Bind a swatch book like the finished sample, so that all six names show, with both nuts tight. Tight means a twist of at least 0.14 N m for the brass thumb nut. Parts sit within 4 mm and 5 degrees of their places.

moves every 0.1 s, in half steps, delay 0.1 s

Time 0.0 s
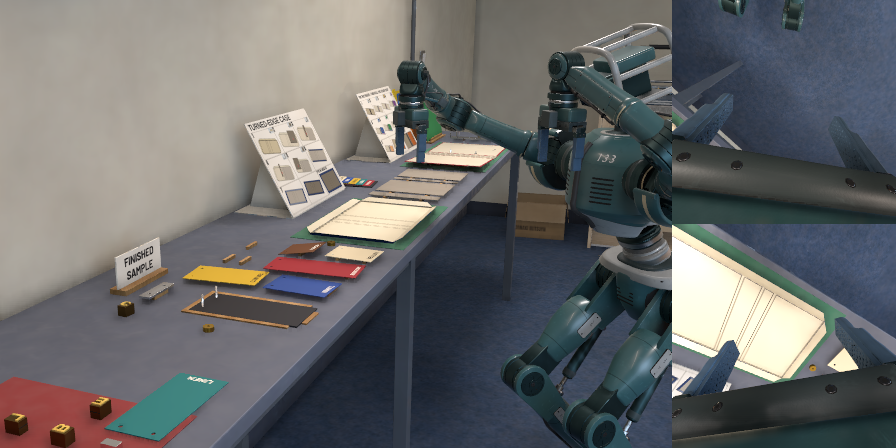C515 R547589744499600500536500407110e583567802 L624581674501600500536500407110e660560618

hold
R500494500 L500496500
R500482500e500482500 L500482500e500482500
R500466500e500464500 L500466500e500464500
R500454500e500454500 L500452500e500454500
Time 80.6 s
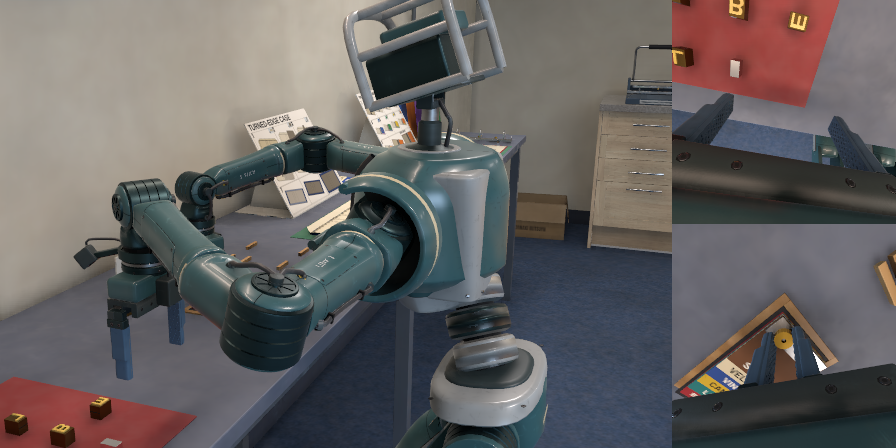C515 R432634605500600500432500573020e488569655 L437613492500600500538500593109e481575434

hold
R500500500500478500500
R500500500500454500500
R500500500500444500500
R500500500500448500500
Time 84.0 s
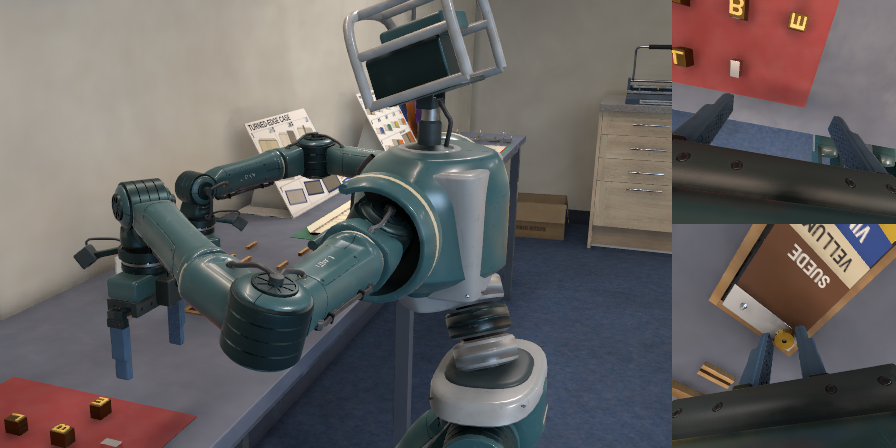C515 R432633605500600500550500413027e488572656 L437613492500600500538500593109e481575434

R500500500500610500500
R500500500502610500500
R500500502502610502500e502490502
R500500502502612502500
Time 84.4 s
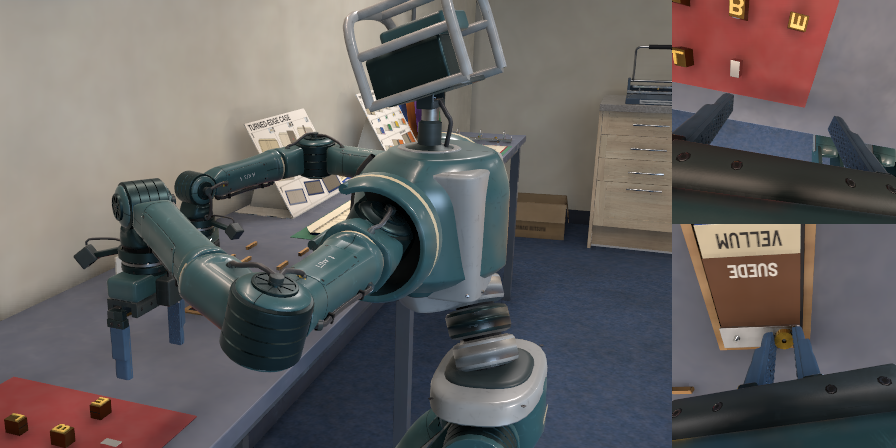C515 R432633605500600500472500404020e488572656 L437613492500600500538500593109e481575434

R500500502502612500500
R500500500502610500500
R500500500502612500500
R500500502502610500500
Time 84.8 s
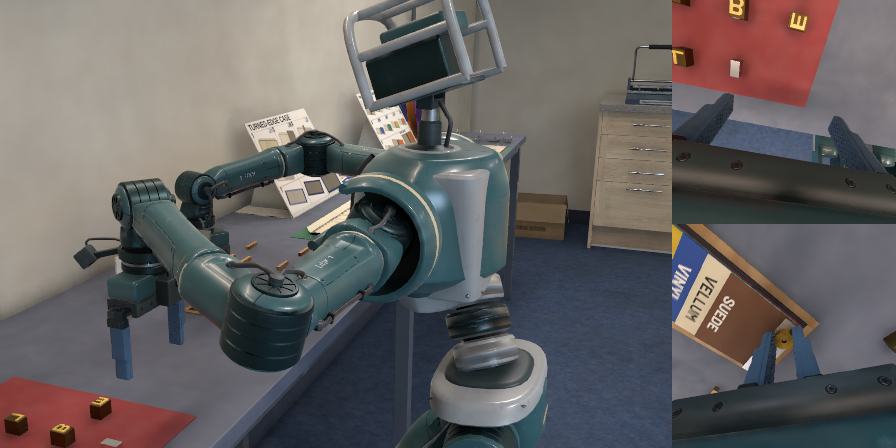C515 R432633605500600500410500456020e488571655 L437613492500600500538500593109e481575434

R500500502502612500500
R500500502502608500500e500488498
R500500500500582502500
R500500500500552502500
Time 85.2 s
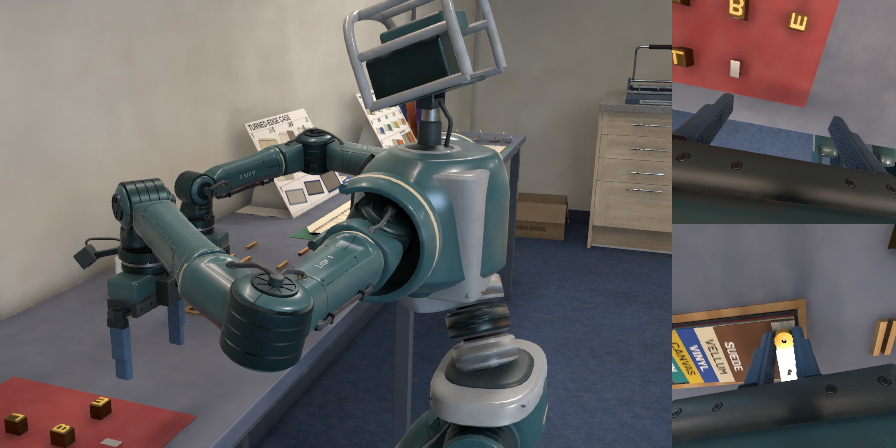C515 R432633605500600500406500533020e488570655 L437613492500600500538500593109e481575434

R500500500500538500500
R500500500502536500500
R500500500502536500500
R500500500500540500500
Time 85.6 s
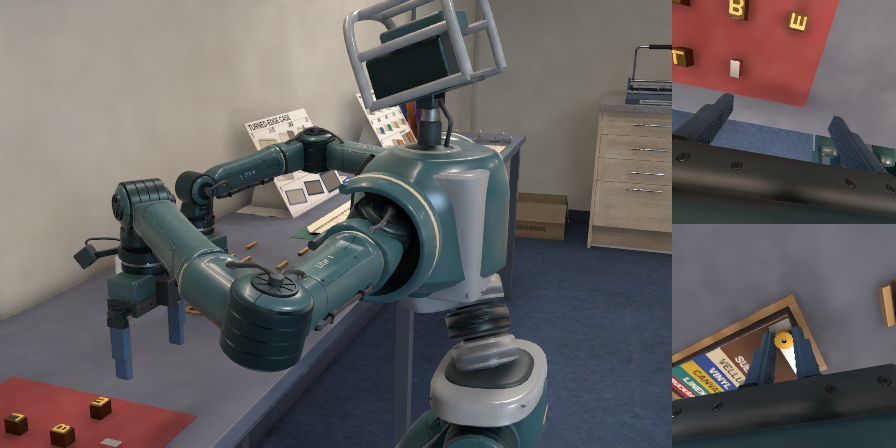C515 R432633605500600501420500560020e488569655 L437613492500600500538500593109e481575434

R500500500500568500500
R500500500500594500500
R500500500500606500500
R500500500502610500500
